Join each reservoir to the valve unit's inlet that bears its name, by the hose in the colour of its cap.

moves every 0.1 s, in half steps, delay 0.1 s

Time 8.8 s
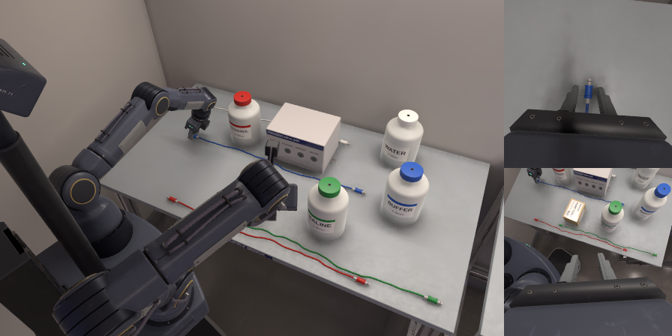C547 R504684390504586550600500492036e441642312 L424793569464591519547500588035e415693501

L496510497
L496506497
hold
hold
L499504498500502500464
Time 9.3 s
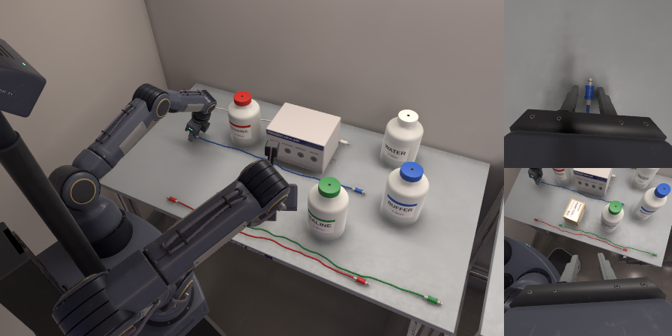C547 R504684390504586551600500492036e441642312 L423794569464591520547500588036e415695501

hold
hold
hold
hold
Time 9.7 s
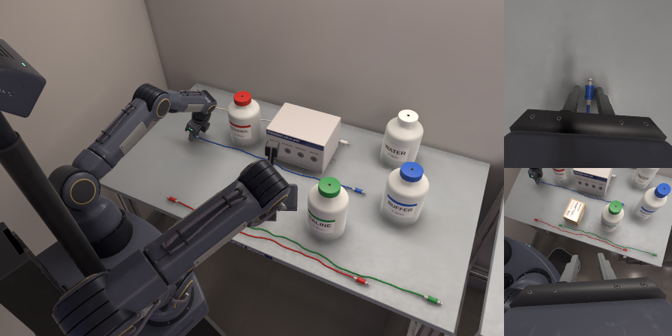C547 R504684390504586551600500492036e441642312 L424794569464591520548500588023e415695501

hold
L497502499
L497486499
L497466499
L499436498
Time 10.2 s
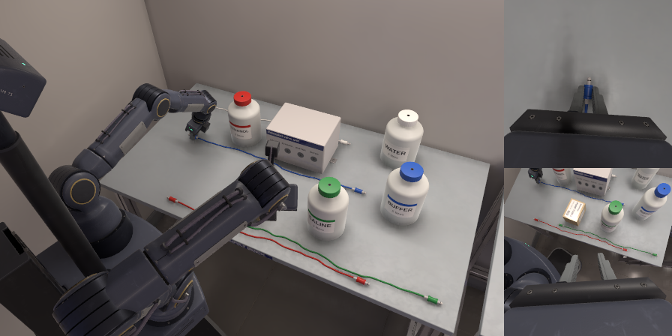C547 R504684390504586550600500492036e441642312 L424794569464591520548500588015e415694501

L507420492
L529420474499506498500
L554426456499514498500
L567438447499524498500
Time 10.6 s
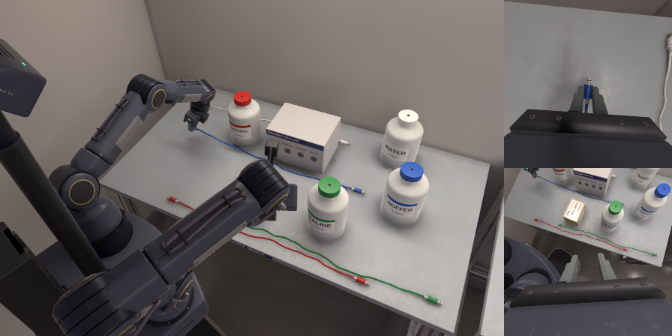C547 R504684390504586550600500492036e441642312 L426780567465591520549499587015e415683497

L569446448501530497500
L566452450501532497500e505450463
L567454449500534496500
L569454448500534496500
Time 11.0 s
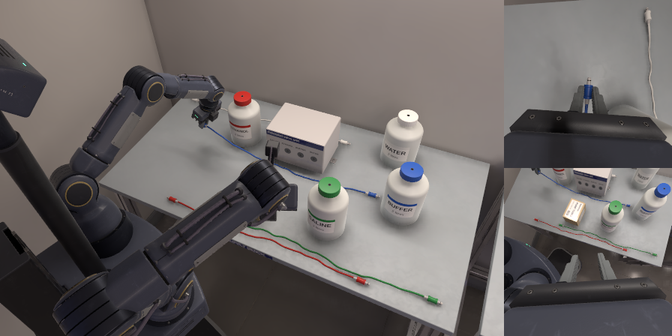C547 R504684390504586550600500492036e441642312 L440768556471592527566498575015e418670488

L569456448502534495500
L569456448502532495500
L567458449500532496500
L568456446500534496500
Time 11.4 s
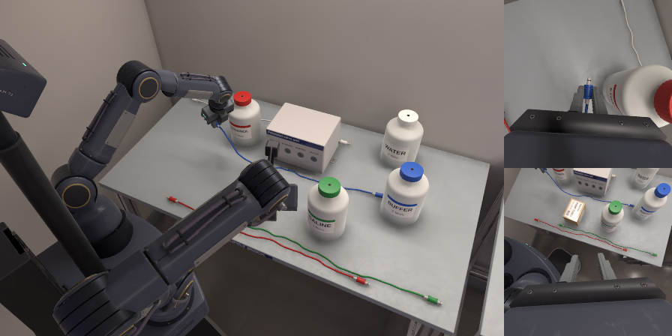C547 R504684390504586550600500492036e441642312 L455759545482592534582495557015e418661480

L568458446501534497500
L569456448503534496500
L568458446502534495500
L570458445500534496500
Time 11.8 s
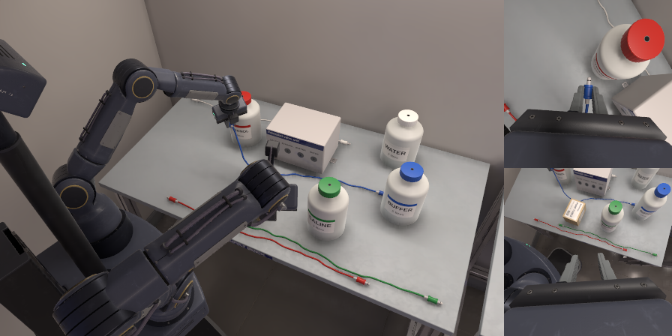C547 R504684390504586550600500492036e441642312 L470750534493592538593493535015e419656474

L572462444500534496500
L574476445500534496500
L577490445502534495500
L578512447502534495500
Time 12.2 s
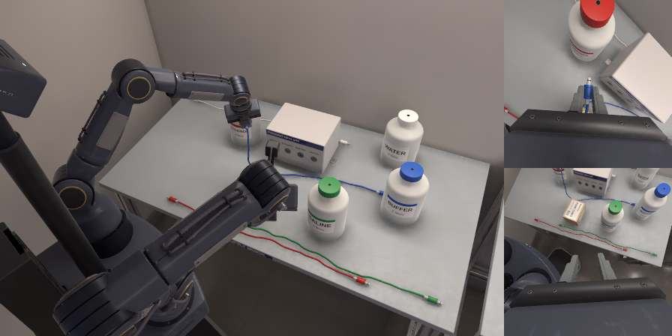C547 R504684390504586551600500492036e441642312 L486743522505592538599490511015e420654469

L574532452502534495500
L568552457500534496500
L561562466500532496500
L553572472502532495500e529548516
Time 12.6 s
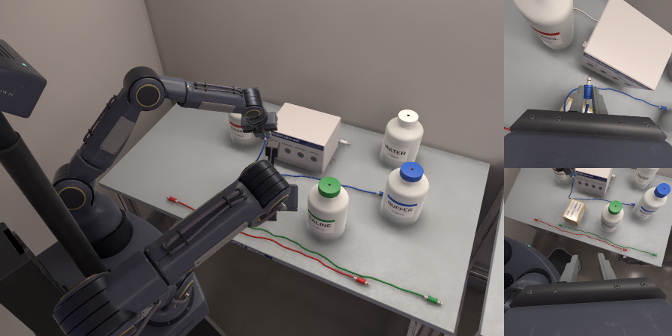C547 R504684390504586551600500492036e441642312 L502749512517592536598487486015e426659467

L550578474501534493500
L550578479501532493500
L553580484500528496500
L552572494501520497500
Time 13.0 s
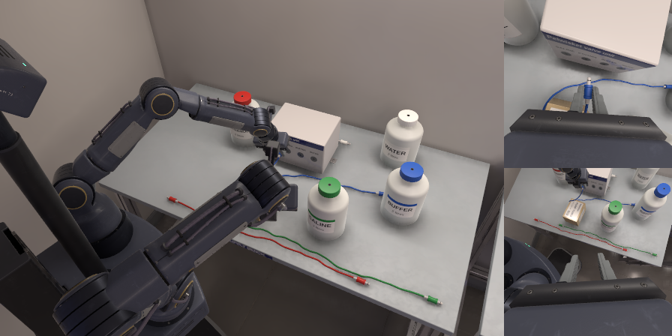C547 R504684390504586551600500491036e441642312 L514765506529591531591484463015e433671471

L548562503501512497500
L536538514
L523516521
L512504521
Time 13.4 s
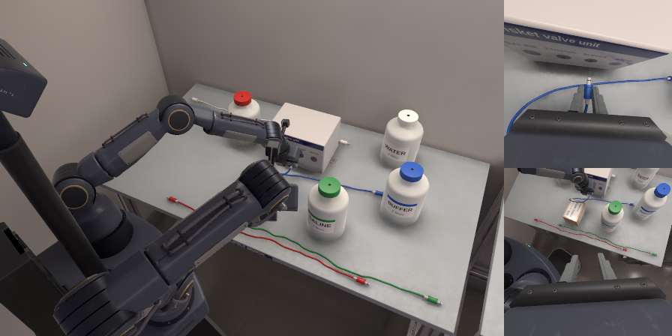C547 R504684390504586551600500491036e441642312 L524778507533590528587483454015e439686472

L505500513
hold
hold
hold
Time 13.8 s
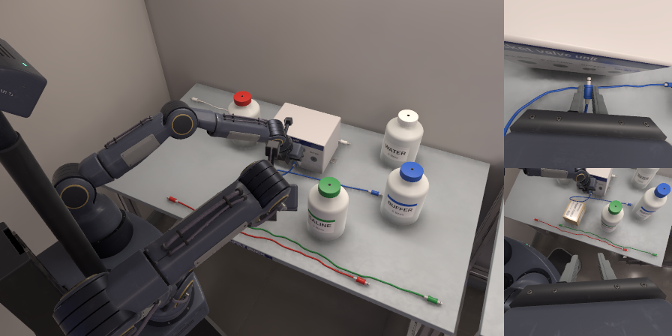C547 R504684390504586551600500492036e441642312 L527779510533590528587483454015e440690473

hold
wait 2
L498498505
L501498511
L502498512
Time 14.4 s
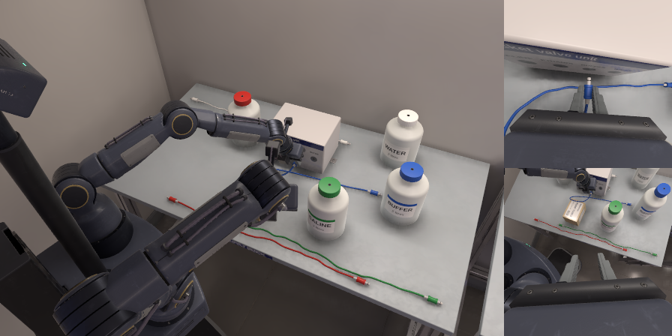C547 R504684390504586551600500492036e441642312 L527779510533590528587483454015e440690473

L501498511
L503498510500500500500
L502498508
L502498508
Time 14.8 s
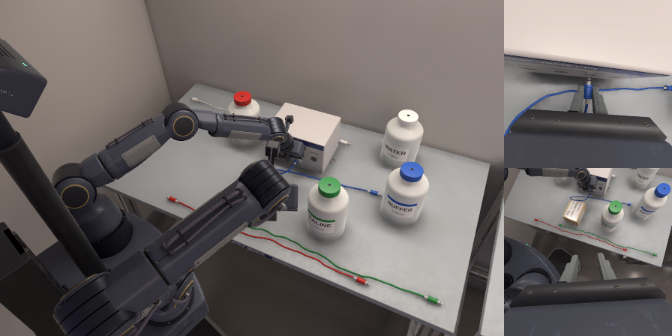C547 R504684390504586551600500492036e441642312 L528779513533590528587483454015e440693474

L502498508
hold
hold
L498498501
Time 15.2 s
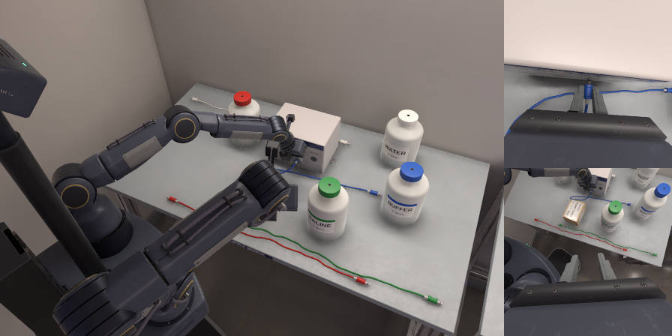C547 R504684390504586551600500492036e441642312 L528779514533590528587483454015e441695474

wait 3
L501498506
L505498513
L507498517
L508498518
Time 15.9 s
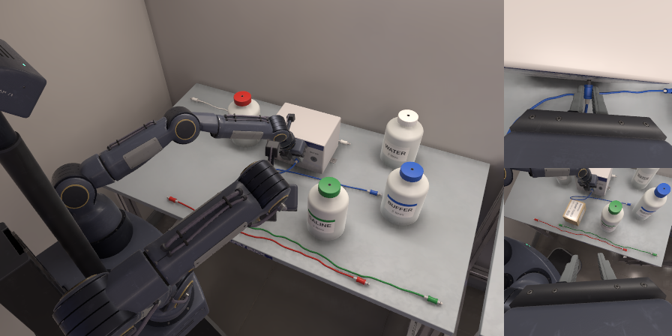C547 R504684390504586551600500492036e441642312 L529779515532590528587483454015e441697474

L507498517
L507498517
hold
L502498508
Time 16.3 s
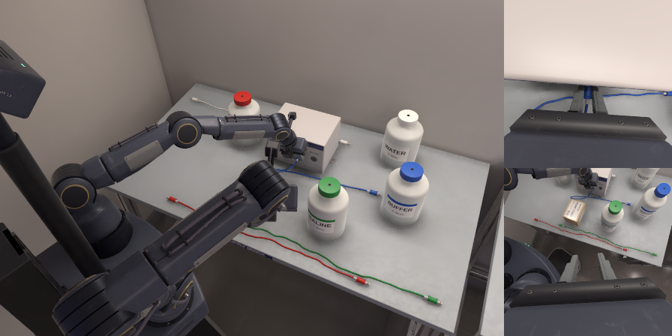C547 R504684390504586551600500492036e441642312 L530779516532591527587483454015e442701474

L500498504
L497498499
L495498496
hold
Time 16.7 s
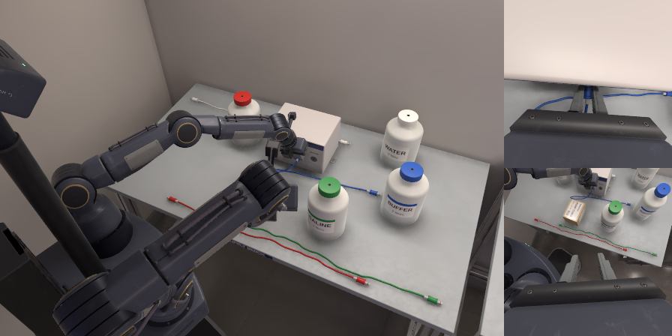C547 R504684390504586551600500492036e441642312 L530779516532590528587483454015e441699475

L494498494
hold
hold
L497498499500500500500
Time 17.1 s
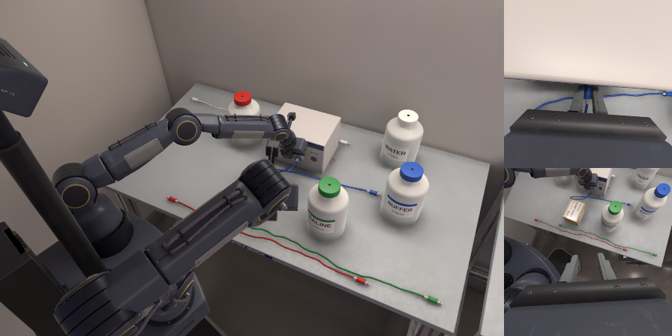C547 R504684390504586551600500492036e441642312 L530779516533590529587483454015e441698475

hold
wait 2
L496498497500500500521
hold
hold
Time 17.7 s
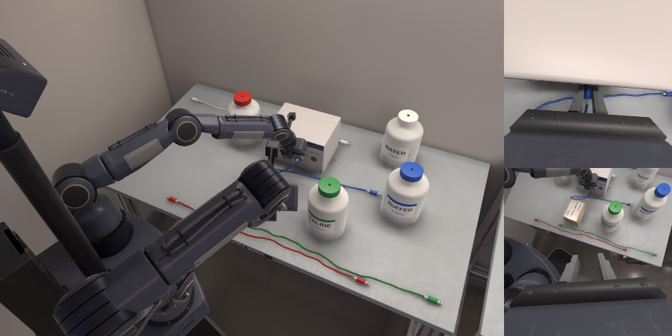C547 R504684390504586551600500492036e441642311 L530779516533590529587483454015e441698475

hold
hold
hold
L496496500
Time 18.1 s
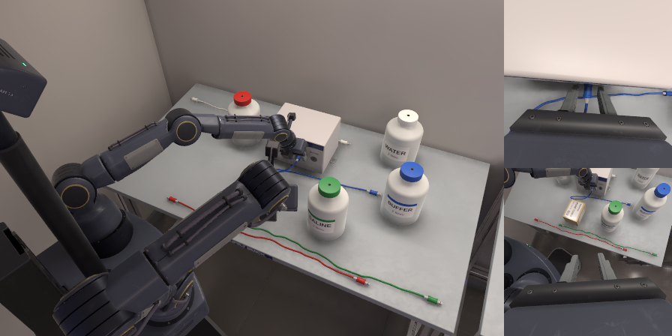C547 R504684390504586551600500492036e441642311 L530779516533590529587483454036e441698474

R491500505 L490486494
R484502512 L481470486498500501500
R472506520 L464454481
R465508527500498500500 L447444479
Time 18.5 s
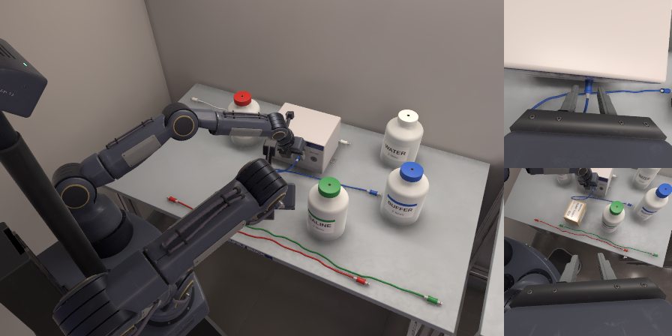C547 R502685391504586550600500491036e440642311 L527775514533590528587483454036e440693475

R459510532499494498500 L430436482500504500500
R458510535497488495500 L418434484501508502500
R459512534494482494500 L412434485501514502500
R460510531494480494500 L410434486502520503500
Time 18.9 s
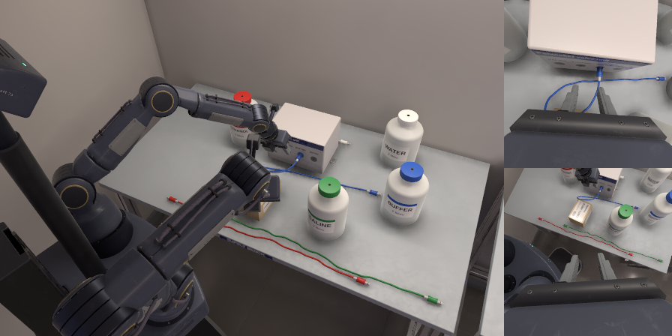C547 R495687398503587549600498498036e440642311 L512762510534590527585483450036e430671475

R462510530495482496500 L408438487502524503500
R462510530495482496500 L408438487503526505500
R464510529494480494500 L411440488503526505500
R464510529494480494500 L409440489502526503500
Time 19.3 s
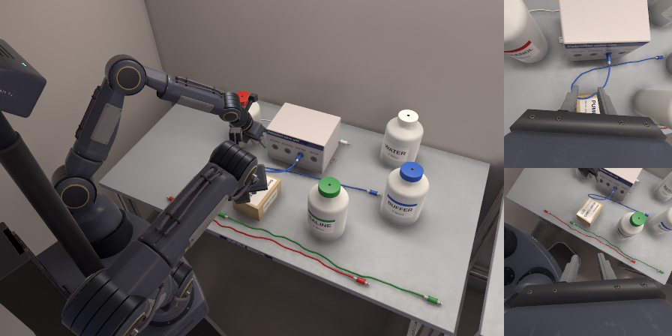C547 R487690405499589546599495512036e444641312 L494749507536590523576486436036e412653477

R461510529494480494500 L407440490502524503500
R461510529494482497500 L407438490503524505500
R465514527494482497500 L408438487503526505500
R466518526494482494500 L411440488502526503500
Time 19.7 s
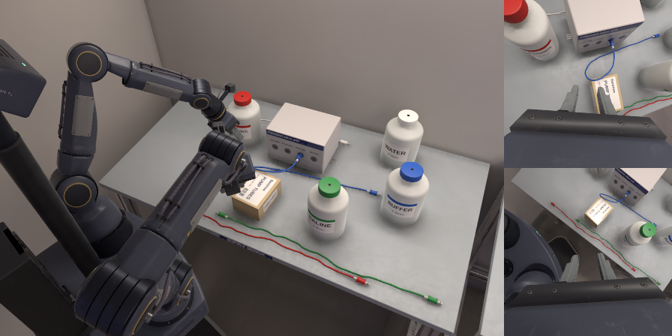C547 R480692411497591541596492526036e448639316 L475736505538591519563490423036e391642477

R468524525494480494500 L409438489502526503500
R472528520494480494500 L409440489502526503500
R478536514495480496500 L409440489503526505500
R482540512495480496500 L408438487503526505500
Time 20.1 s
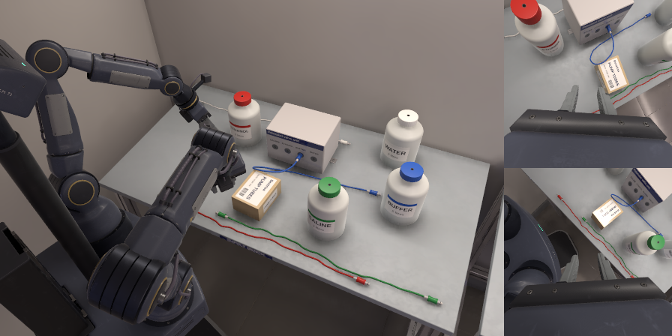C547 R474698416495593536591490540036e452637320 L456724503539591514548493413036e370636472

R488544507494482494500 L408438487502526503500
R492546502494482494500 L408436487502526503500
R496546497494482494500 L410438486502526503500
R498546497494482494500 L411438488502526503500
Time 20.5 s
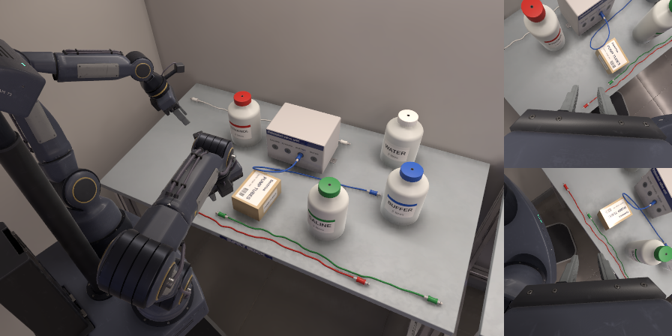C547 R472707418494595532584488553036e455635325 L437711500538592509532496405036e353632458

R500548496494482494500 L409438489502526503500
R500550496495482496500 L409438489505526504500
R499552498496486497500 L409438489502524503500
R499556498496490497500 L409438489502522503500
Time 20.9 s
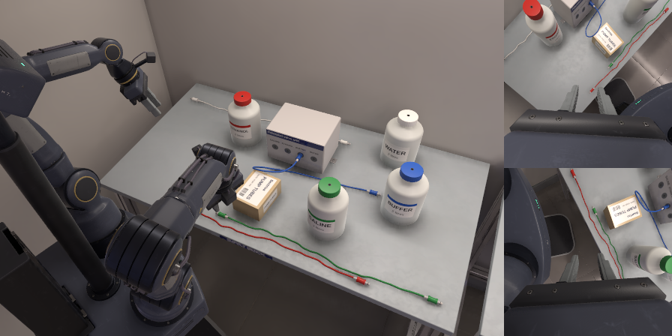C547 R472718417493596527576488564036e457633330 L418699498537593505514499401036e343631441

R499554498 L415444490502516503500
R499548498 L424448492501510502500
R499536498 L443460493
R499526498 L459470496
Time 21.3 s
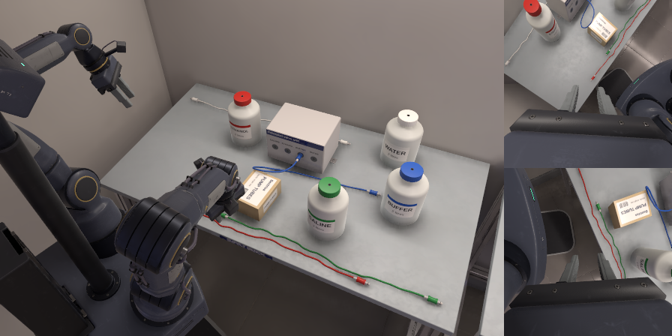C547 R472729417493596525574488566036e460632337 L401688495537593502505500400036e338632429

R500516500 L474480499
R500508500 L486488499
L493494499
hold
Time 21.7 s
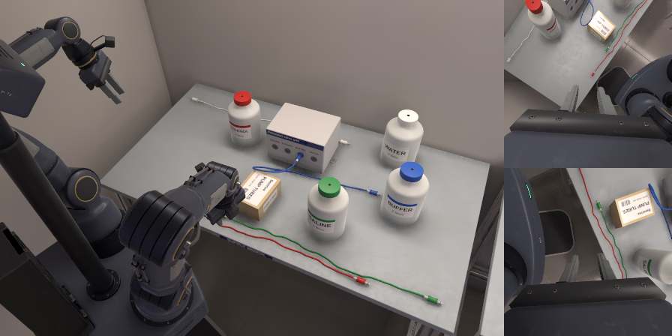C547 R472732417493596525574488566036e461631340 L396685495537593502504500400036e337632426

hold
hold
R499500498
hold
L502500499
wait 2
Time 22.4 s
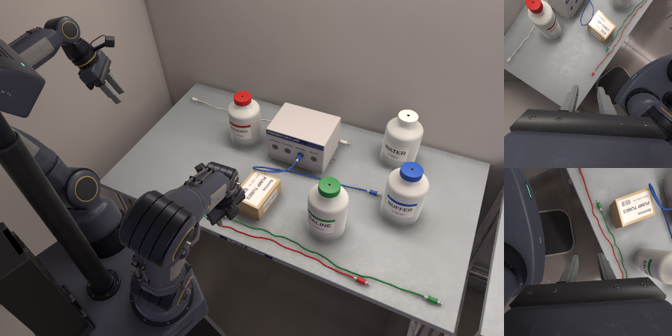C547 R472732417493596525574488566036e461631340 L396685495536593502504500400036e337632426

hold
B501502498
B506508488
B512517472
B520527455
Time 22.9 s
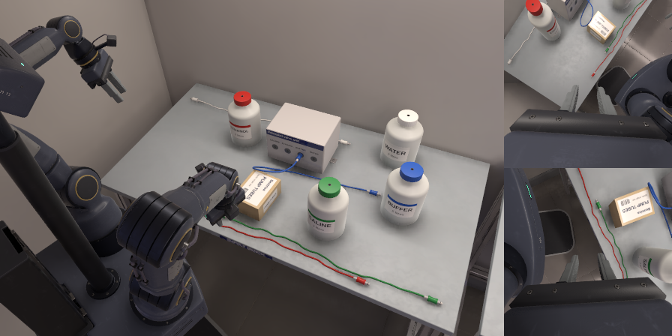C547 R472732417494596526576488564036e460631340 L398684497536593501502500400036e337632428

B525534444
B530539434
B531541430
B531541430
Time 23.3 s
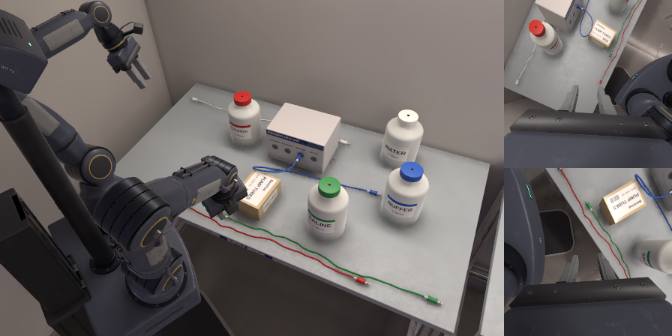C547 R474732422498596526586488550036e450631347 L415685514536593494485500401036e342632453

B528538436
B525533444
B519526457
B511516474
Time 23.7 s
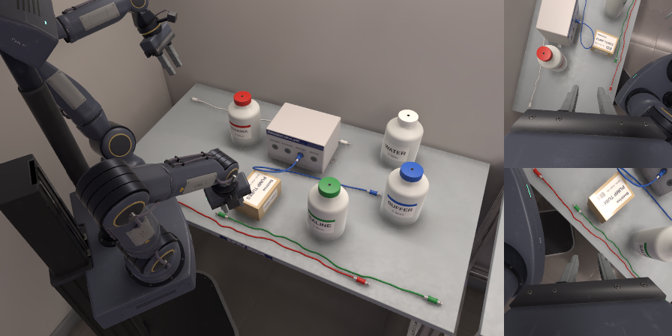C547 R477732427503597526593488534036e440631357 L436685527534593488467500405036e354632482

L498496492
hold
hold
hold
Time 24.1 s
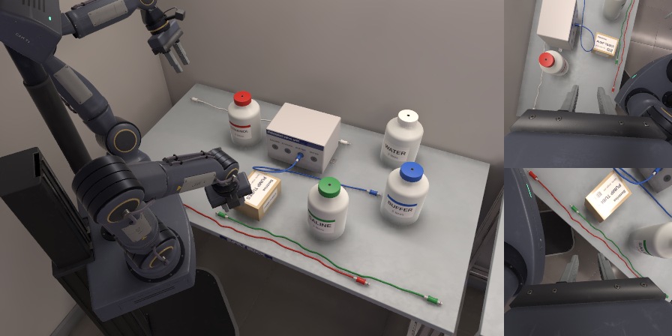C547 R477732427504596526594488531036e437631360 L439684528534593487464500407036e357632488

hold
hold
hold
R494514510
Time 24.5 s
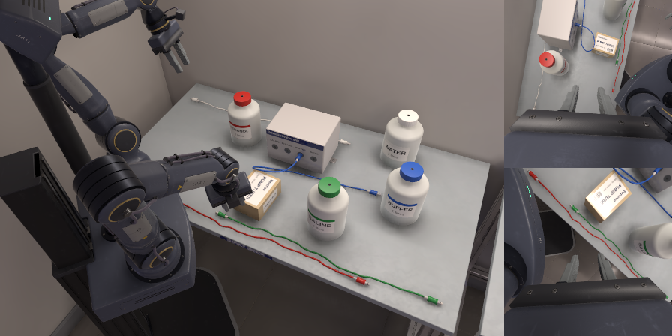C547 R478732427504596526594488532036e437631360 L439685529534593487465500406036e357632488

R489530522500498500500
R484546532498492501500
R480556539498484501500
R478562542497474502500
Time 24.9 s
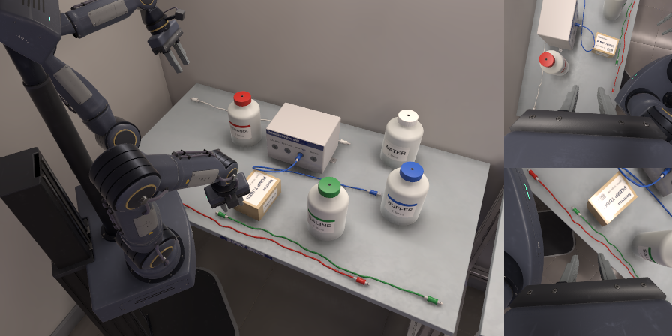C547 R475740433502597525593489536036e443630366 L439685529534593487465500406036e357632488

R478562542497466502500
R477562545497462504500
R476562543496462505500
R478560542495462503500
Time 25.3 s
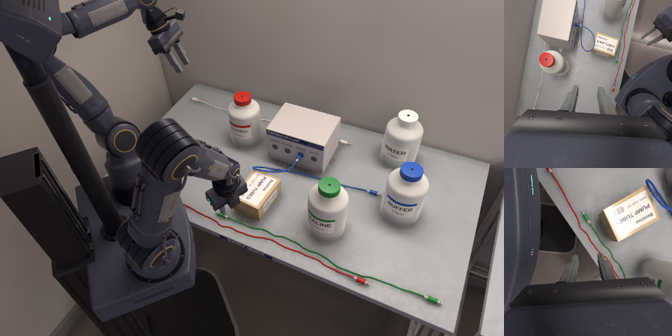C547 R470753442494597522581492557036e459632383 L439685529534593487465500406036e357632488

R477562540497462502500
R477560540497464504500
R477560540497464504500
R478560542497464502500
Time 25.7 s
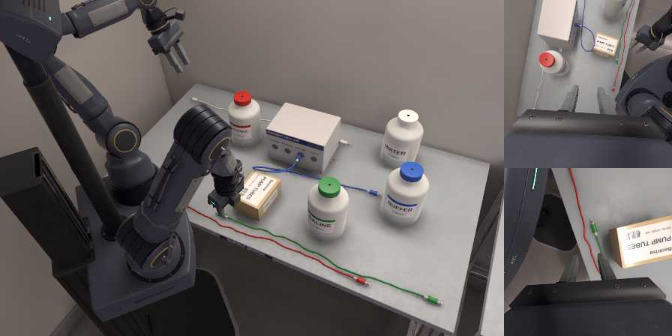C547 R466767451486598516563496578036e472640401 L439685529534593487465500406036e357632488

R479560539497464502500
R479560539497470502500
R479556537497478502500
R484544529
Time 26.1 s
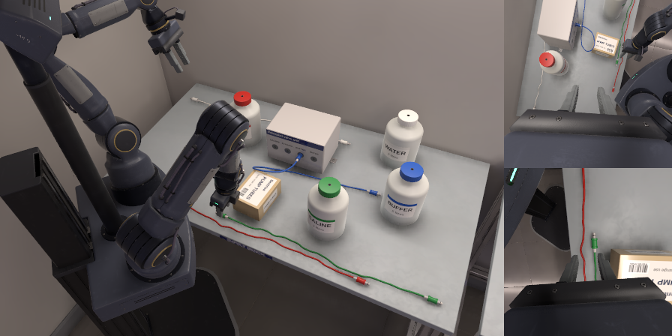C547 R462780460481598509543500590036e479651418 L439685529534593487465500406036e357632488

R489532522500496500500
R493520516
R495510507
hold
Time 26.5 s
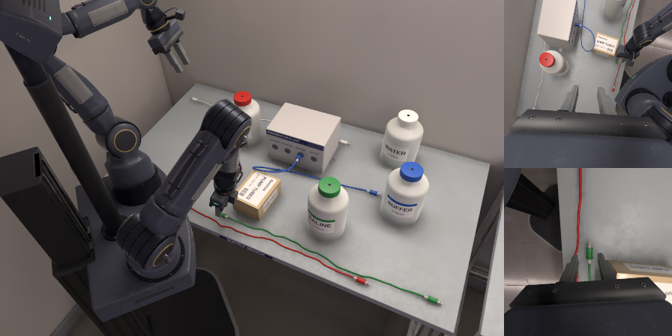C547 R459786465481598508539501592036e480658427 L439685529534593487465500406036e357632488

hold
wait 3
R501498497
hold
hold
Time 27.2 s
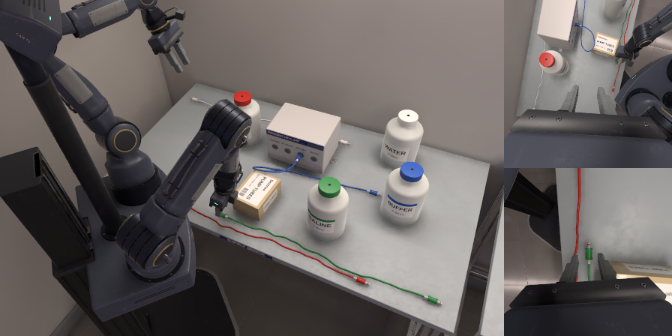C547 R460786465481598508540501592036e480658428 L439685529534593487465500406036e357632488

hold
R499508498502502499500
R499518498502504499500
R499528498500506500500
R499534498500508500500
